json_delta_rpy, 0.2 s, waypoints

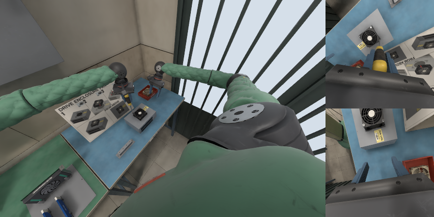R 679 -401 164, -11 41 -91, 96 28 1, 66. L 655 -182 254, -1 -1 -100, 50 87 -1, 29. Base. Head -38 50. Camera 124 -54 768, 50 -39 -77, -62 -79 0

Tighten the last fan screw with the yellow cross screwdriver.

{"right": {"position": {"x": 0.1, "y": 0.2, "z": -0.1}}, "left": {"position": {"x": 0.8, "y": -0.1, "z": -6.5}, "rotation": {"roll": -0.1, "pitch": 0.3, "yaw": -4.0}, "grip": 0.00}, "base": {"forward": 0.0, "left": -0.1, "turn_left": 0.0}}
